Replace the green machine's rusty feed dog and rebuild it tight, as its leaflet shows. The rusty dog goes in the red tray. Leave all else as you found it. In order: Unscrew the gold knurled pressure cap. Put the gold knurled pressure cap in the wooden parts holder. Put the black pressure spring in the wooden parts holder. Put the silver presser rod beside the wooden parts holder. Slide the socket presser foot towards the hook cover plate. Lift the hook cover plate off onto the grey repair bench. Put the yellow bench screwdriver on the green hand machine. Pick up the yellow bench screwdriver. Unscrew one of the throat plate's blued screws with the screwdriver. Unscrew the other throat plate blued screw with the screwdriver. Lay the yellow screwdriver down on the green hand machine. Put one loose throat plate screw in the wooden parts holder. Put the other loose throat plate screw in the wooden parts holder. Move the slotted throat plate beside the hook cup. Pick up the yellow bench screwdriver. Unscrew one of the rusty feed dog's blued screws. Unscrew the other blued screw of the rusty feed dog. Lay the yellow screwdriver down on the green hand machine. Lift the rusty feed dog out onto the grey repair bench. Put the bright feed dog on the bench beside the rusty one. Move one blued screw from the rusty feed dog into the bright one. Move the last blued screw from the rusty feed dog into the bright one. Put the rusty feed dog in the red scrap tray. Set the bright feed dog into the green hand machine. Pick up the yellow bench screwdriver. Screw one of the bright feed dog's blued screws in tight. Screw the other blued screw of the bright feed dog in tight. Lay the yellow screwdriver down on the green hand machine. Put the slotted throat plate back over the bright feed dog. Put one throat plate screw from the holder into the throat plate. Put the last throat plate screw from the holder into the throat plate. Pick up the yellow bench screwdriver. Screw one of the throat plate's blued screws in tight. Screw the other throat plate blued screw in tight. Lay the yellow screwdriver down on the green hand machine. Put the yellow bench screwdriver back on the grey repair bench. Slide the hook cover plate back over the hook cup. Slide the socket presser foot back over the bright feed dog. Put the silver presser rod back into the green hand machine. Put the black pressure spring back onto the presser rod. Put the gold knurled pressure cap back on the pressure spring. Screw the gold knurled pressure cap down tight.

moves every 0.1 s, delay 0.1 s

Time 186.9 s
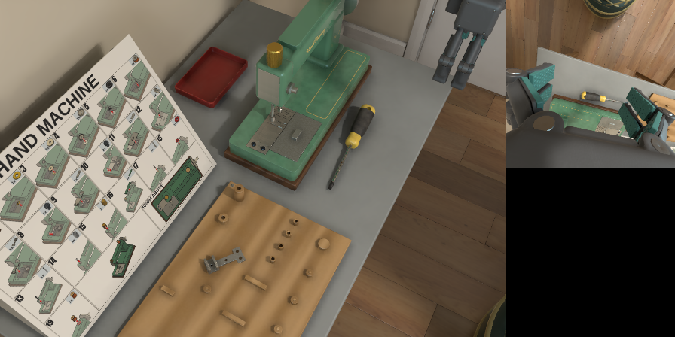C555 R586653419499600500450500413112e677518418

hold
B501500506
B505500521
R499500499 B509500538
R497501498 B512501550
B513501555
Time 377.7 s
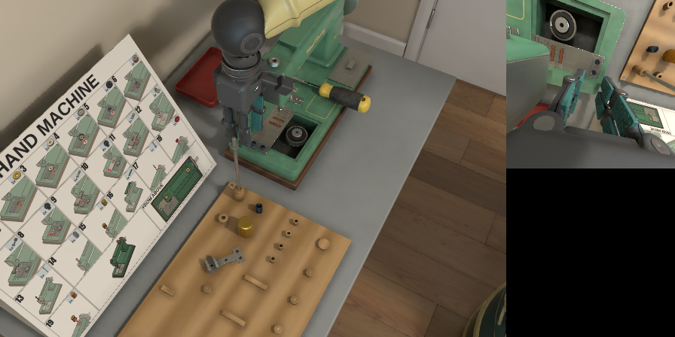C555 R494684409500600500449500414030e602597451

hold
R500507500500500500486
R499514500
R499514500
R500509500
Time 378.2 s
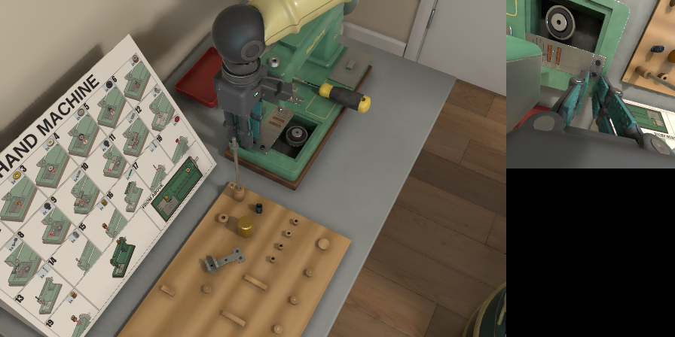C555 R494689409500600500449500414016e601599451

hold
R500502500500500500492
R500502500500500500484
hold
hold
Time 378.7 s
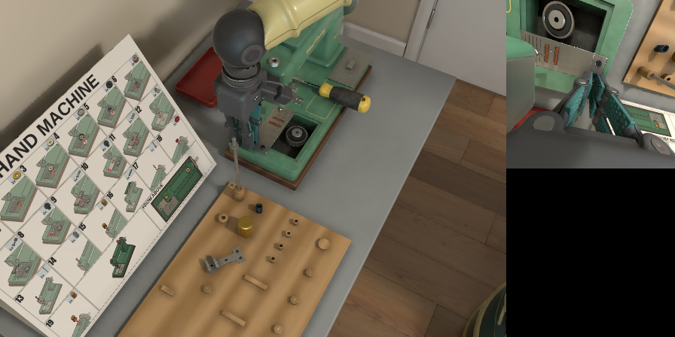C555 R494689409500600500449500414008e601600451

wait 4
R500500500
R500498500
R500495500
R500494500
R500495499
R500498499
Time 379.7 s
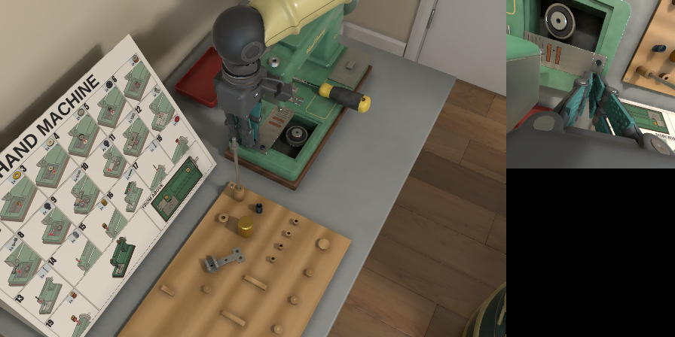C555 R494687409500600500449500414008e601599451

hold
hold
R507497493
R514494485
R521491477
R526491470e506480500
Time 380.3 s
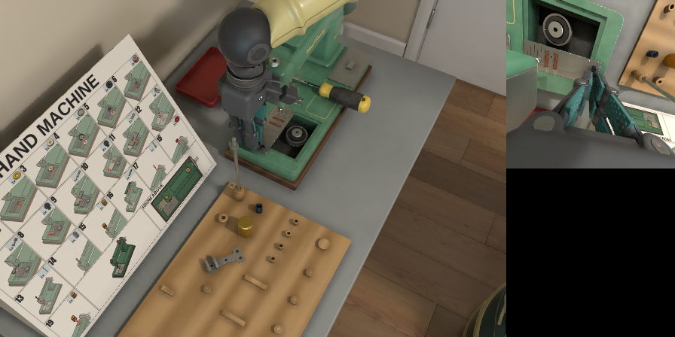C555 R498686404499600501449500414008e603594452

R526495465e504481495
R524499461e501487491
R521503458e498492487
R517506458e495495483
R510511461e492502480
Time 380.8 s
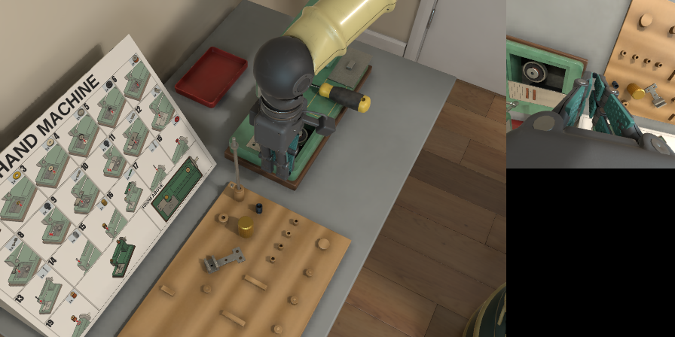C555 R511685383499600501449500414008e603587446

R503516466e490508480
R500517480e492510487
R500514493e495508495
R500508500e498505500
Re500501501
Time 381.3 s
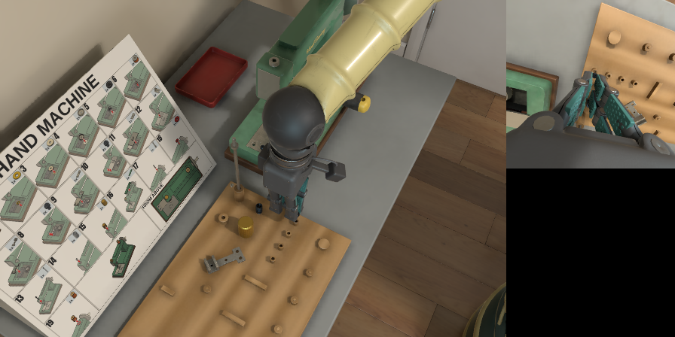C555 R512693371500600500449500414008e600591440

hold
hold
hold
R500501500
R500503499
R500504499
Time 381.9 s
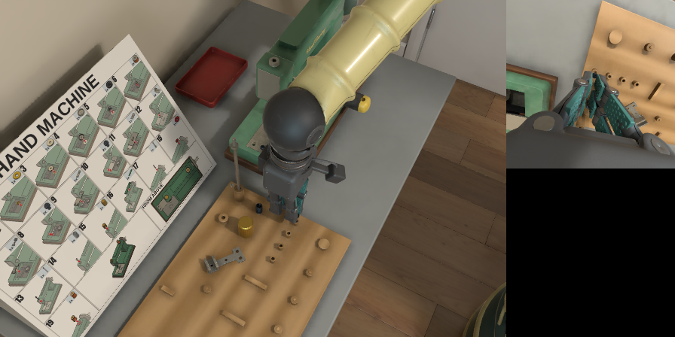C555 R512693371500600500449500414008e600591440

R500503500
R500502500
R500502500
hold
R500501499
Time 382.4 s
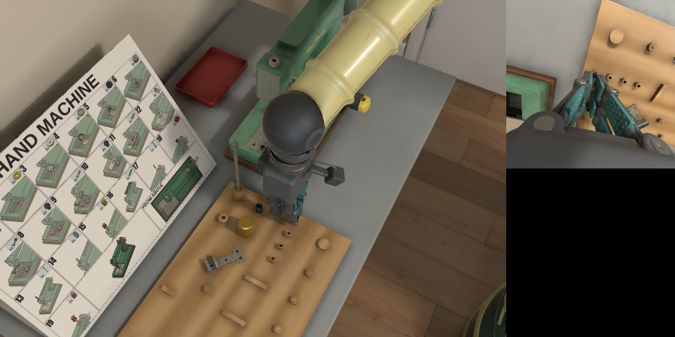C555 R512695371500600500449500414008e599592440

R500502499
R500503500
R500503500
R501502500
R501502500
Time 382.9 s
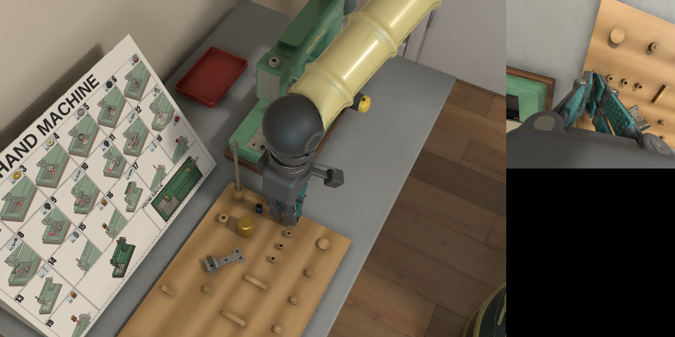C555 R512696371500600500449500414008e599593440

R500503500
hold
R500500500
hold
hold
hold
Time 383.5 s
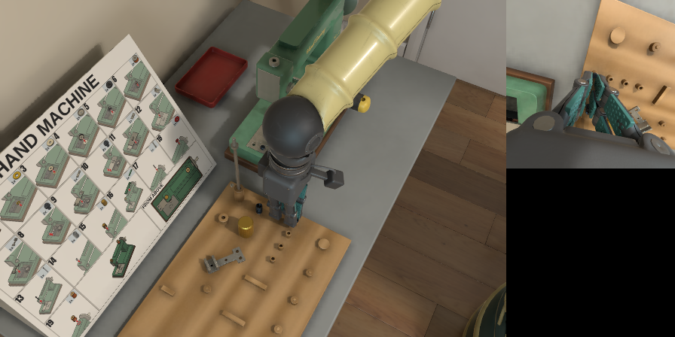C555 R512697371500600500449500414008e599593440

hold
hold
R500500500500500500514
R500500500500500500510
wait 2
R500496500
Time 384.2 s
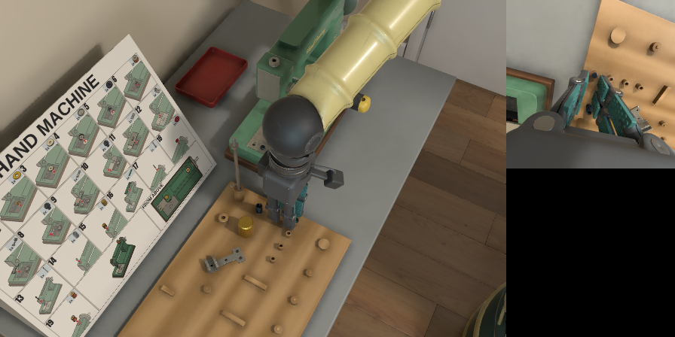C555 R512697371500600500449500414018e599593440

R500488500
R499480505500500500504
R496477518
R493478531500500500508
R489480539
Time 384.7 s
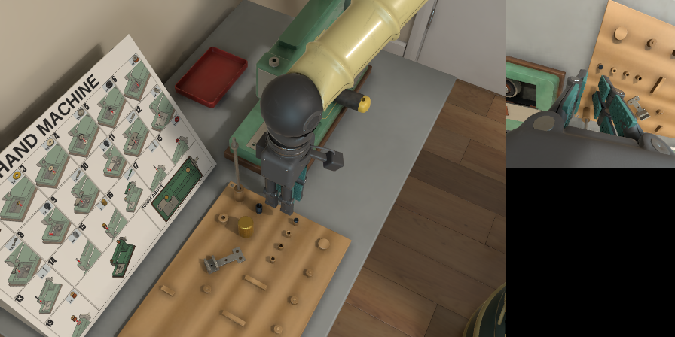C555 R511688377500600500449500414025e601590443

R486484541
R482490541e504503513
R479494541500500500504e502505509
R480496538
R483500531
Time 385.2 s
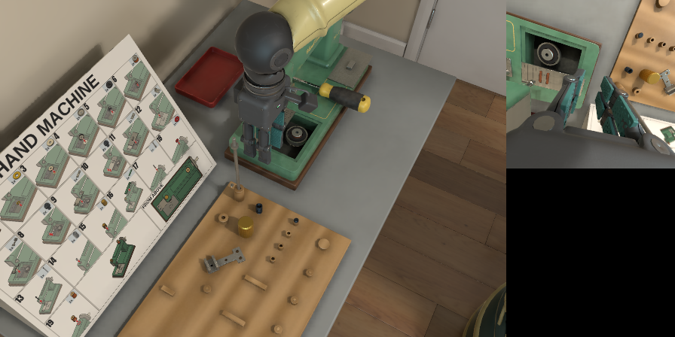C555 R501681401500600500449500414030e604592453

R490506517501500500500
R497511505
hold
hold
hold
